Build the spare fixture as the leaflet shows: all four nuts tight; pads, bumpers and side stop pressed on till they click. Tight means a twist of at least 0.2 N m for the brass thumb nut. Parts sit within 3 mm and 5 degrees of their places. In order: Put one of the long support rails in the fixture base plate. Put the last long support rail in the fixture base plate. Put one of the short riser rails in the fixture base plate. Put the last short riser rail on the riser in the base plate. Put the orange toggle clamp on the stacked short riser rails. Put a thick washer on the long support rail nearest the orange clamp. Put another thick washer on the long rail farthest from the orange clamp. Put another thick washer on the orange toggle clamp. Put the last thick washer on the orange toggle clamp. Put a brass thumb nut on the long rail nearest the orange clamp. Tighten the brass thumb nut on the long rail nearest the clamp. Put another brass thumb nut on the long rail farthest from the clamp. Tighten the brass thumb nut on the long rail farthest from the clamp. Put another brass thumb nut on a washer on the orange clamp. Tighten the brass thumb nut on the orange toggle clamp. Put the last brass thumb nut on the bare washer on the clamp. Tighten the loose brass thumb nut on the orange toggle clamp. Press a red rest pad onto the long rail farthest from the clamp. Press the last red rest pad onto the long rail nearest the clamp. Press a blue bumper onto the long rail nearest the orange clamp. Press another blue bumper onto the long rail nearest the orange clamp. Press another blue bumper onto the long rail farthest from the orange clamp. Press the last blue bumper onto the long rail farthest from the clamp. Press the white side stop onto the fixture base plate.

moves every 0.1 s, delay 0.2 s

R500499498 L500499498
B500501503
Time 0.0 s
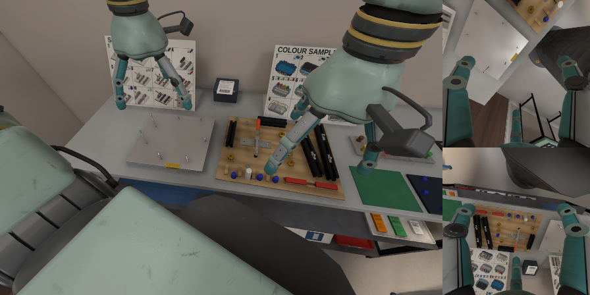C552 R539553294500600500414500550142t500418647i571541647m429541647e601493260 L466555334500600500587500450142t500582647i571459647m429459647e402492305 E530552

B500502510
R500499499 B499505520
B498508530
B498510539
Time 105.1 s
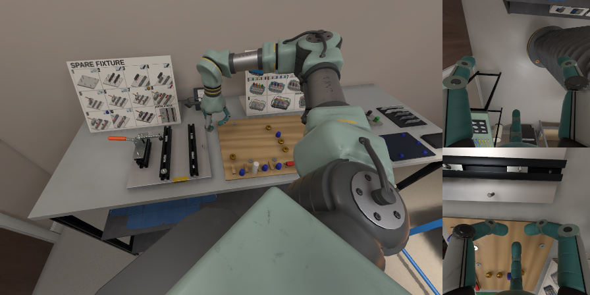C549 R497614382499600500533500594031t500477633i521511633m480512633e561539358 L393555226500600500573500568142t500582647i571459647m429459647e401493156 E457549

R536510539
R529511532
R524512526
R517513518
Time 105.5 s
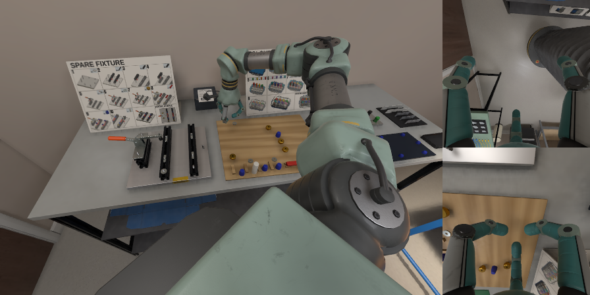C549 R511618399499600500533501594031t500477633i521511633m480512633e566542357 L393555226500600500573500568142t500582647i571459647m429459647e401493156 E457549

R511511511501499500500
R505507505
R502502501
hold
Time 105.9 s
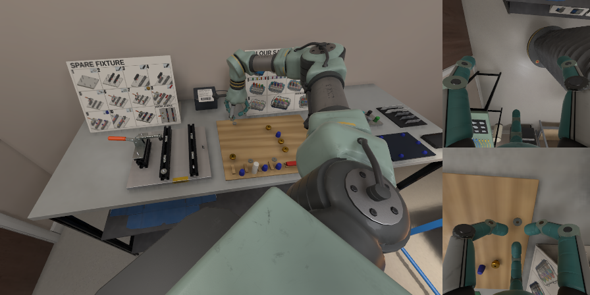C549 R518623407500600500533500594031t500477633i521511633m480512633e566545357 L393555226500600500573500568142t500582647i571459647m429459647e401493155 E457549

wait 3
R500498498
R499498498
hold
hold
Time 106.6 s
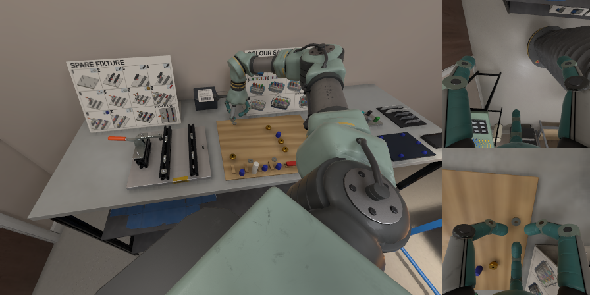C549 R519624407500600500532500595031t500477633i521511633m480512633e566545357 L393555226500600500573500568142t500582647i571459647m429459647e401493156 E457549

R500498498
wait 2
R501505499
R501512499
R501519499
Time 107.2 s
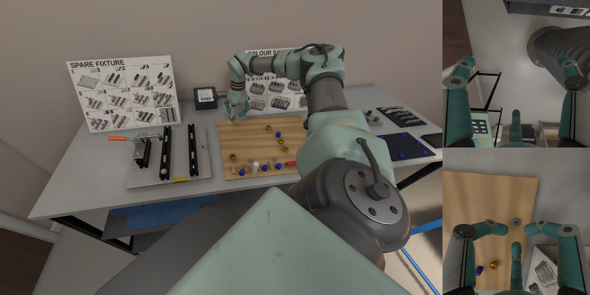C549 R518623407500600500532500595031t500477633i521511633m480512633e566546357 L393555226500600500573500568142t500582647i571459647m429459647e401493156 E457549

R500521499
R500519498
R500515498500500500500
R500509498
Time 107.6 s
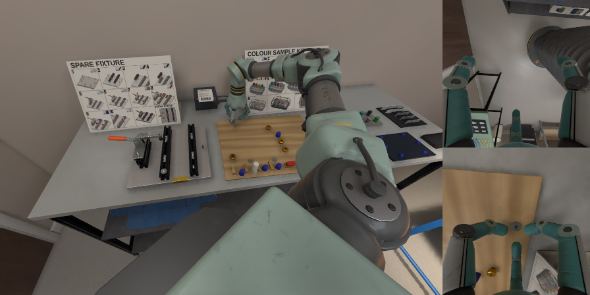C549 R519630407500600500532500595031t500477633i521511633m480512633e565548358 L393555226500600500573500568142t500582647i571459647m429459647e401493156 E457549

R500505498
hold
R501500499
hold
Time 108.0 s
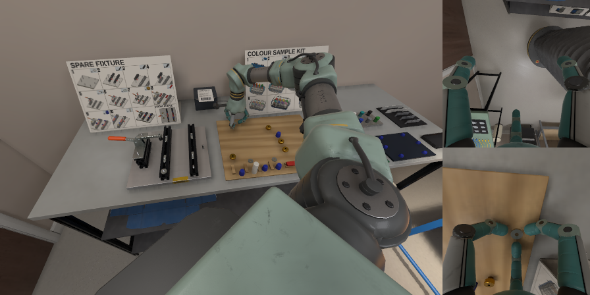C549 R518634407500600500532500595031t500477633i521511633m480512633e564550358 L393555226500600500573500568142t500582647i571459647m429459647e401493156 E457549

Rt500506500i495498500m504497500
hold
Ri495498500m504497500
Rt500503500i496497500m504498500
Rt500503500i496497500m504498500
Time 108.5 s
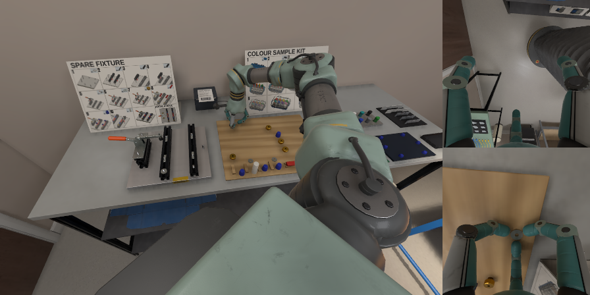C549 R519635407500600500532500595023t500481633i517510633m483510633e564551358 L393556226500600500573500568142t500582647i571459647m429459647e401493156 E457549

Rt500503500i496497500m504498500
Rt500504500i499500500m502499500
Rt500500499i498499498m502499498
Rt500502497i495497496m505497496
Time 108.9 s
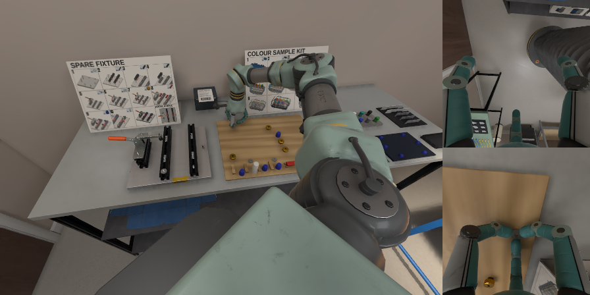C549 R519635407500600500532500595015t500485633i514508633m486508633e564551358 L393556226500600500573500568142t500582647i571459647m429459647e401493156 E457549

Rt500502498
R500498499i495498498
R500496498t500502499m505498498
R500493498
R501490499e498494500
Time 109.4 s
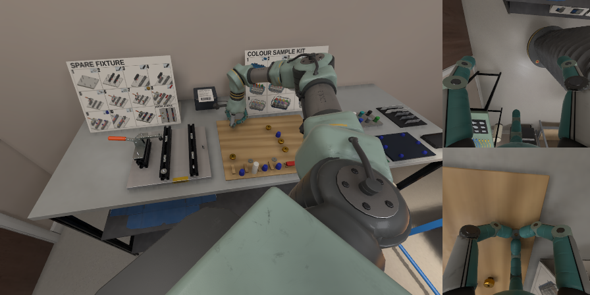C549 R518634407500600500532500595015t500484632i513507632m486507632e564550358 L393555226500600500573500568142t500582647i571459647m429459647e401493156 E457549

R501488499e497491501
R500487499500500500500e497493501
R499487498
R500486499
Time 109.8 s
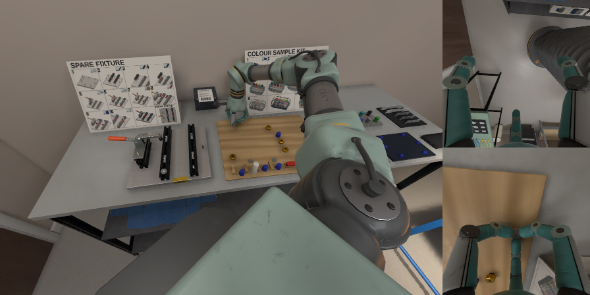C549 R519632407500600500532500595015t500484632i513507633m486507633e564549358 L393556226500600500573500568142t500582647i571459647m429459647e401493156 E457549

R500485499
R500484499
R500487499
hold
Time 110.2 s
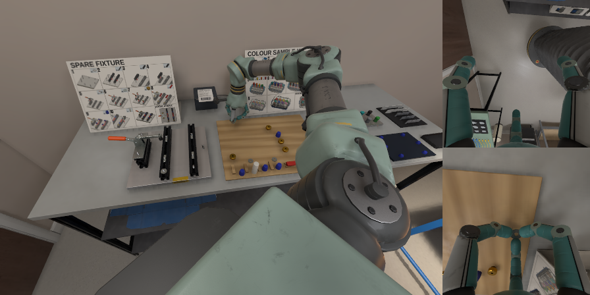C549 R519627407500600500532500595015t500484632i513507633m486507633e565546358 L393555226500600500573500568142t500582647i571459647m429459647e401493156 E457549

hold
hold
R496495491
R491491482
R484488469
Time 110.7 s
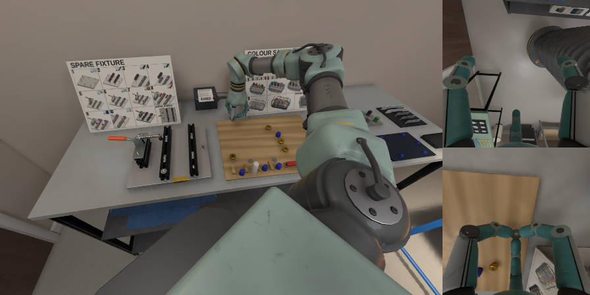C549 R518625407500600500532500595015t500484632i513507633m486507633e565545358 L393555226500600500573500568142t500582647i571459647m429459647e401493156 E457549

R479488459
R473489450
R469490446500501500500
R467491443
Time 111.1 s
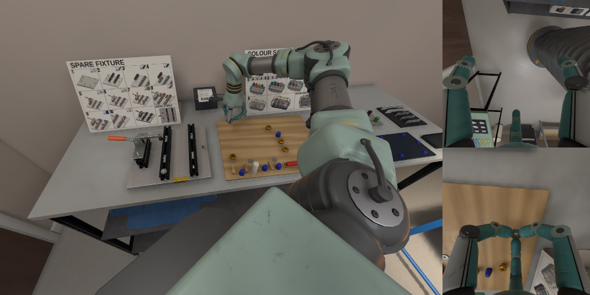C549 R512621396500600500532500595015t500484632i513507633m486507633e568543356 L393555226500600500573500568142t500582647i571459647m429459647e401493156 E457549

R467492441
R468493441
R468494441
R468495442e470495507
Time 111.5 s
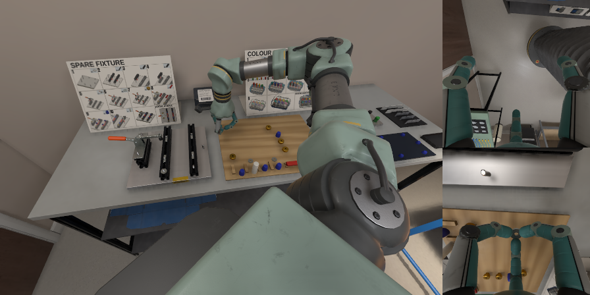C549 R500619375500600501533499594015t500484632i513507633m486507633e565541357 L393555226500600500573500568142t500582647i571459647m429459647e401493156 E457549

R468496442e465494507
R469497445
R472498449499501500500
R476499457
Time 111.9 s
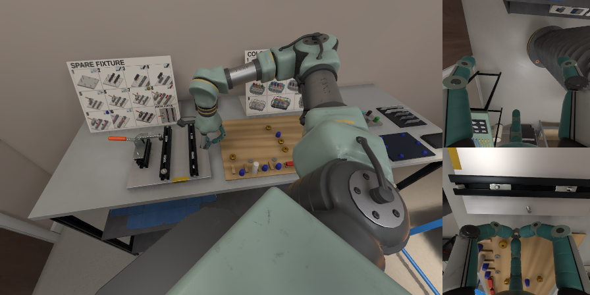C549 R490617357500600501533499594015t500484632i513507633m486507633e557540359 L393556226500600500573500568142t500582647i571459647m429459647e401493156 E457549

R480500464i495497496m505499496
R486502474
R491504481
R496503490
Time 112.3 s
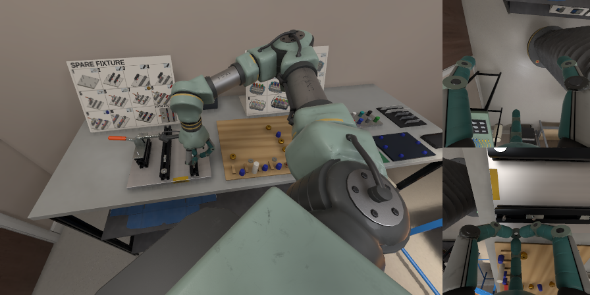C549 R480617339501600500534500594015t500484632i513507633m487507632e542539361 L393555226500600500573500568142t500582647i571459647m429459647e401493156 E457549

hold
hold
hold
hold
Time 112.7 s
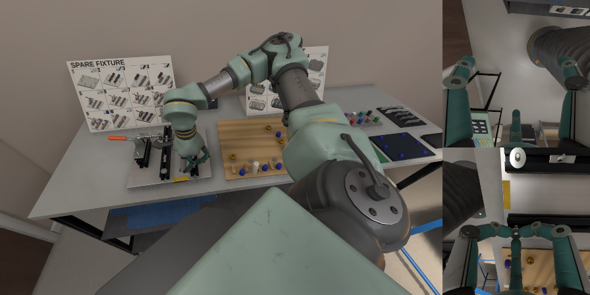C549 R478618335500600500534500594015t500484632i513507633m487507632e540540361 L393555226500600500573500568142t500582647i571459647m429459647e401493156 E457549

hold
R501500500
hold
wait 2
R502500499t500502499m504499498
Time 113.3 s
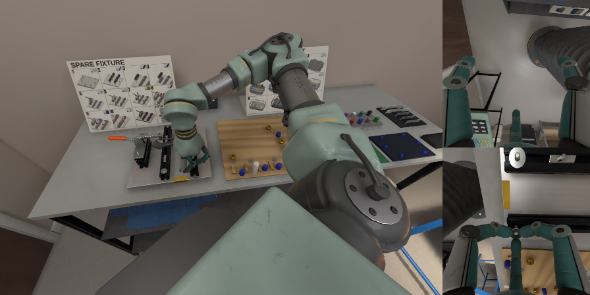C549 R478619336500600500534500594015t500484632i513507633m487507632e540540361 L393555226500600500573500568142t500582647i571459647m429459647e401493156 E457549

R501502499
R501505499
R501506499
R501505499
R501504500
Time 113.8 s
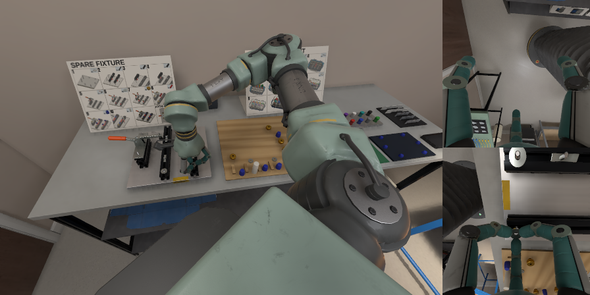C549 R478621335500600500534500594015t500484632i513507632m487508632e540542361 L393555226500600500573500568142t500582647i571459647m429459647e401493156 E457549

hold
hold
R501499499
hold
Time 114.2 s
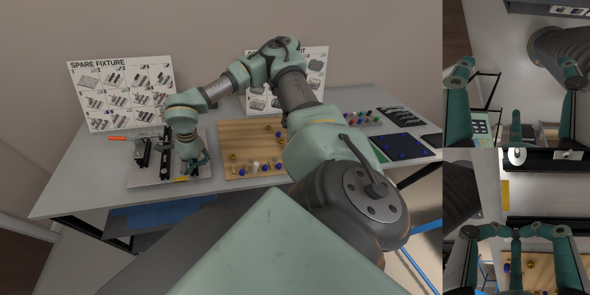C549 R478622335500600500534500594015t500484632i513507632m487508632e540542361 L393555226500600500573500568142t500582647i571459647m429459647e401493156 E457549

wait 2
R501502499
R501505499
R501506500
R501504500
R501502500501500501500
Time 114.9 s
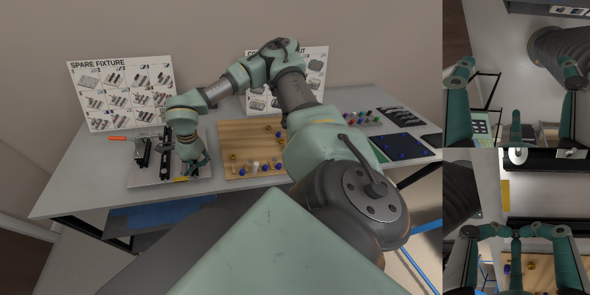C549 R478623335500600500534500594015t500484632i513507632m487508632e540543361 L393555226500600500573500568142t500582647i571459647m429459647e401493156 E457549

Ri496498497m503499499
Rt500501500i499499500m501499500
Rt500499500i501500500m499500500
Rt500498500i502501500m498501500
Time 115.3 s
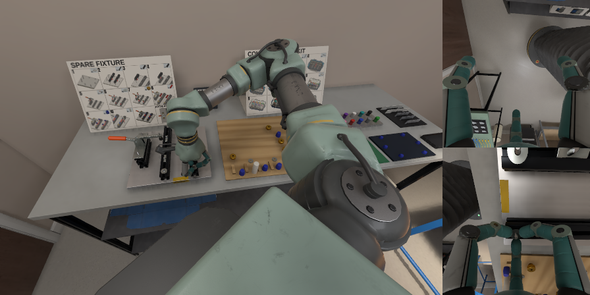C549 R478624336500600501534500594015t500484632i513507632m487508632e540544362 L393555226500600500573500568142t500582647i571459647m429459647e401493156 E457549

Rt500496500i503502500m497502500
Rt500495500i504503500m496502500
hold
Rt500497500
hold
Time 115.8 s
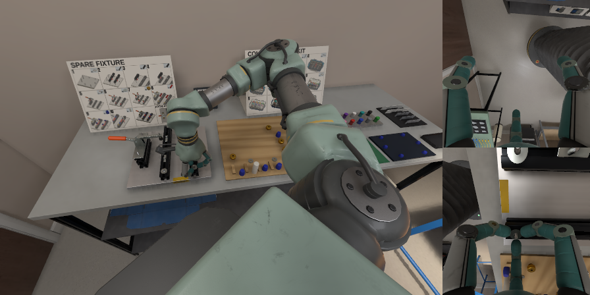C549 R478624336500600501534500594021t500480632i516508632m484509632e540544361 L393555226500600500573500568142t500582647i571459647m429459647e401493156 E457549

R500496499
R500493499t500501500i501501500
R500487499m499501500
R501484499
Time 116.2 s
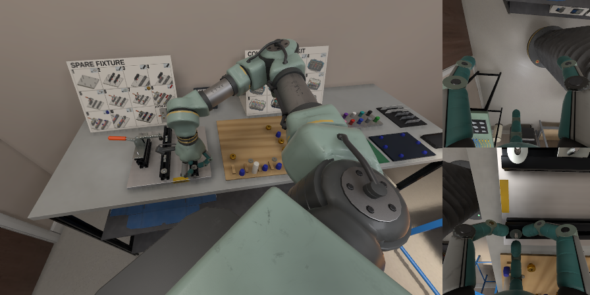C549 R478624335500600501534500594026t500478632i518510632m482510632e540544361 L393555226500600500573500568142t500582647i571459647m429459647e401493156 E457549

R501484499
R502487500
R501492500
hold
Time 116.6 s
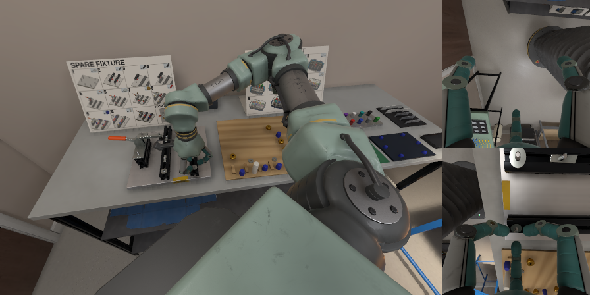C549 R478619335500600501534500594027t500479632i518511632m481511632e540541361 L393555226500600500573500568142t500582647i571459647m429459647e401493156 E457549

hold
hold
R510495501
R520493504500499500500t500498500i502501500m498501500
R533493508500498500500
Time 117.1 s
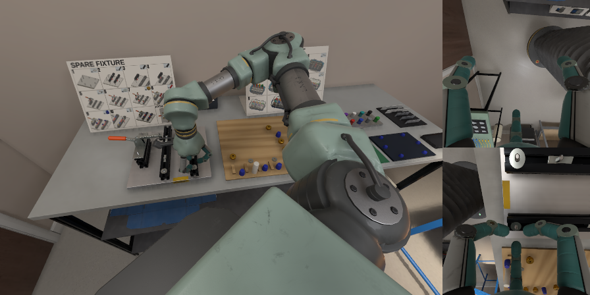C549 R478618335500600501534500594027t500479632i518511632m481511632e541540361 L393555226500600500573500568142t500582647i571459647m429459647e401493156 E457549

R544496511
R554499513500498500500
R560501515500498500500
R562504516499498500500
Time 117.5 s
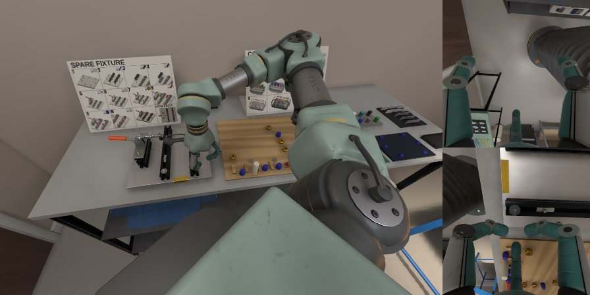C549 R488616338500600501532500595030t500477632i520512632m480512632e552539360 L393555226500600500573500568142t500582647i571459647m429459647e402493156 E457549

R562505516500498499500
R559507514500498499500
R553507513500498499500
R545508511500498499500
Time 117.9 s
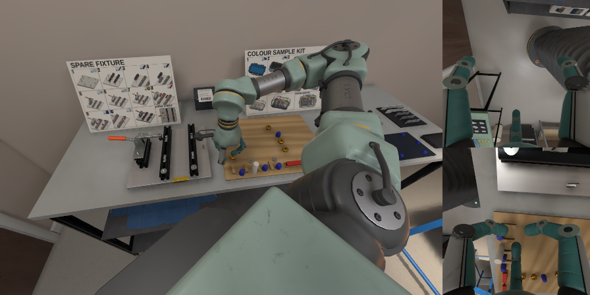C549 R512618345499600500530500596031t500477632i520512632m479512632e584545350 L393555226500600500573500568142t500582647i571459647m429459647e401493156 E457549

R537509509
R527510506
R518509503500499500500
R510505502
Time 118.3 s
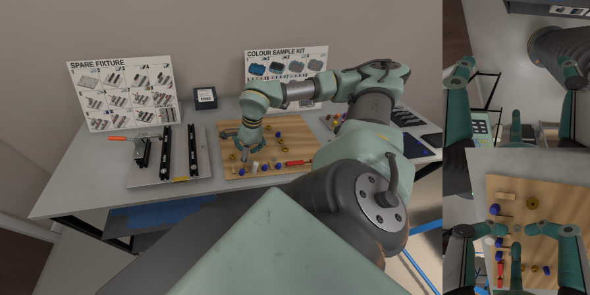C549 R528621349500600500527500596031t500477632i520512632m479512632e598550340 L393555226500600500573500568142t500582647i571459647m429459647e401493156 E457549

hold
hold
hold
hold
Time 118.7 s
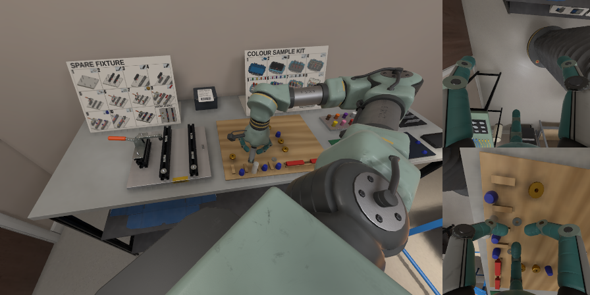C549 R532623350500600500527500596031t500477632i520512632m479512632e600552338 L393555226500600500573500568142t500582647i571459647m429459647e401493156 E457549

hold
R499498498
hold
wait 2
R500505499
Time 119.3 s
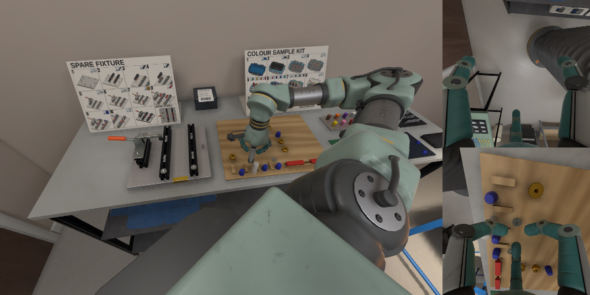C549 R531623350500600500527500596031t500477632i520512632m479512632e600551339 L393555226500600500573500568142t500582647i571459647m429459647e401493156 E457549

R501513500
R501519500
R501522500
R500520499
R500516499
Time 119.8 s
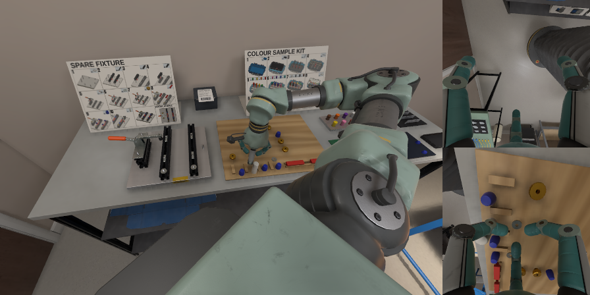C549 R531628350500600500527500596031t500477632i520512632m479512632e598552340 L393555226500600500573500568142t500582647i571459647m429459647e401493156 E457549

R500510499
R501506499
hold
Rt500499501
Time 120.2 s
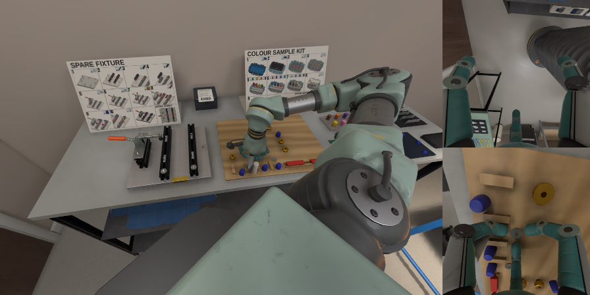C549 R531634350500600500527500596031t500477632i520512632m479512632e597552341 L393555226500600500573500568142t500582647i571459647m429459647e401493156 E457549

R501501499501500499500
hold
Rt500505501i496498500m504498500
hold
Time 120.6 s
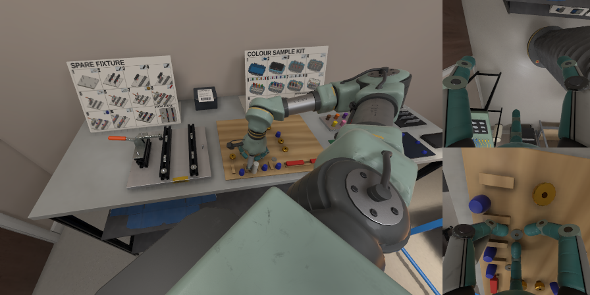C549 R531634350500600499527501596031t500477632i520512632m479512632e597552341 L393555226500600500573500568142t500582647i571459647m429459647e401493156 E457549

Ri496498500m504498500
Rt500504500i496498500m504498500
Rt500503500i496498500m504498500
R500501501501500500500t500503500i496498500m504498500
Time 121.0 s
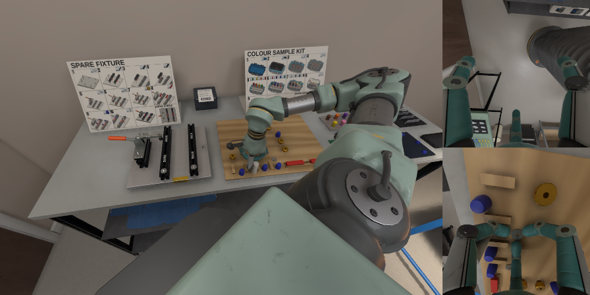C549 R531634350500600499526501596023t500481632i517510632m483510632e597552341 L393555226500600500573500568142t500582647i571459647m429459647e401493157 E457549

Rt500504500i496497500m504498500
Rt500499500i500500501m500500501
Rt500501499i498499498m503499498
Rt500502498i496498497m505498497
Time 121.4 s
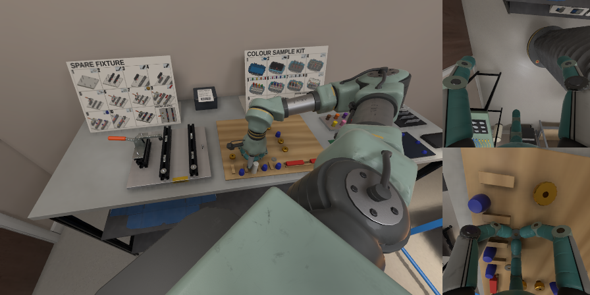C549 R531635350500600500526500596015t500484633i513508633m486508633e597552341 L393555226500600500573500568142t500582647i571459647m429459647e401493156 E457549

Rm504498497
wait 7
R500499499
R500497499
R500494499
R501490499i497498498m503498499
R501488499t500501499i498498498m502499499
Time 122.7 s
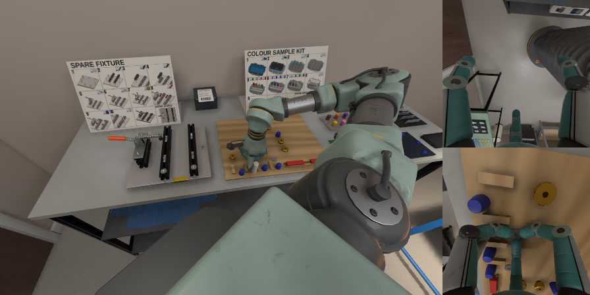C549 R531634350500600500526500596015t500484632i513508632m487508632e597552341 L393555226500600500573500568142t500582647i571459647m429459647e401493156 E457549

R501487499
R500487499
R500486499
R500486499
